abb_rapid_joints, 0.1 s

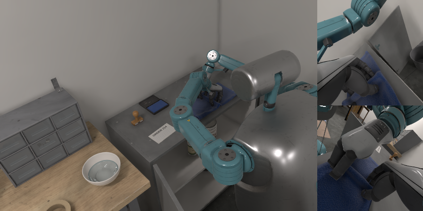R joints 88 27 -48 61 91 -92 -63, 643 -177 819, 0 0 -100, -1 100 0, 22, tips 15 25 125, 21 63 125, 4 62 125. L joints 104 -9 -84 56 100 -60 -29, 552 -179 819, 0 0 -100, 0 100 0, 24, tips 14 -25 124, 21 -64 126, 4 -65 125. Torso joints 127. Camera -230 709 1735, 66 -44 -61, -63 -77 -12
T_ROB_R: MoveAbsJ [88.1,27.0,-47.6,60.6,91.1,-91.8,-63.0], vmax, fine, tool0;
T_ROB_R: g_MoveTo 22.1;
T_ROB_R: Set_thumb [15.4,25.3,124.6];
T_ROB_R: Set_index [21.0,63.0,125.4];
T_ROB_R: Set_middle [4.1,61.8,125.0];
T_ROB_L: MoveAbsJ [103.8,-9.2,-84.0,56.0,99.8,-60.1,-29.3], vmax, fine, tool0;
T_ROB_L: g_MoveTo 24.4;
T_ROB_L: Set_thumb [14.5,-24.8,124.4];
T_ROB_L: Set_index [21.0,-63.9,125.5];
T_ROB_L: Set_middle [4.1,-64.5,124.8];
Set_torso [126.6];

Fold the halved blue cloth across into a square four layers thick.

T_ROB_R: MoveAbsJ [87.9,26.9,-47.7,60.1,90.9,-91.7,-63.4], vmax, fine, tool0;
T_ROB_R: g_MoveTo 13.6;
T_ROB_R: Set_thumb [15.4,30.8,124.6];
T_ROB_R: Set_index [21.0,58.0,125.4];
T_ROB_R: Set_middle [4.1,57.9,125.0];
T_ROB_L: MoveAbsJ [103.5,-9.3,-84.1,55.6,99.8,-60.2,-29.6], vmax, fine, tool0;
T_ROB_L: g_MoveTo 15.9;
T_ROB_L: Set_thumb [15.5,-29.8,124.4];
T_ROB_L: Set_index [21.0,-58.5,125.5];
T_ROB_L: Set_middle [4.1,-60.5,125.8];
